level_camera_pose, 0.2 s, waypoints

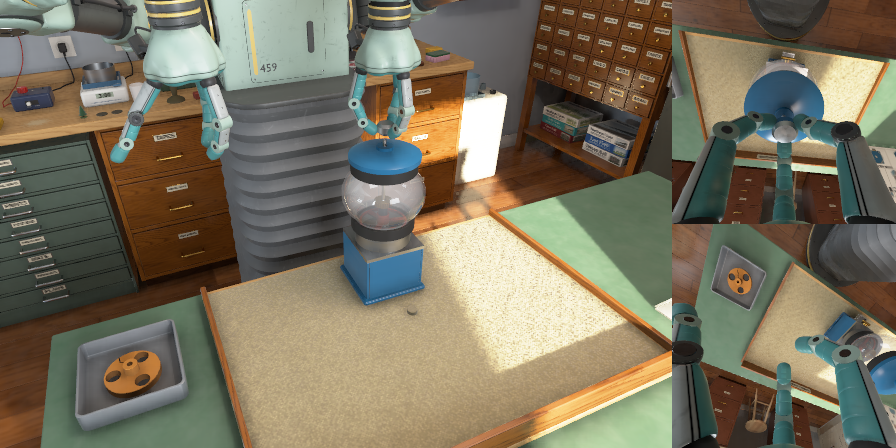R -186 257 595, 0 100 0, 92 0 39, 82, tips 0 -101 137, 20 12 146, -20 11 146. L 69 292 727, -1 100 0, 50 0 87, 23, tips 0 20 146, 17 -8 146, -17 -9 146. Base. Camera 1393, -2 55 84, 100 3 0
R454564399500600500592500539082t500500500i500500500m500500500 L517573432499600500550500587023t500500500i500500500m500500500 B500500500

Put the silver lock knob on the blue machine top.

Rm500499499 L517576431500600500550500587008t500486494i487511492m513509492
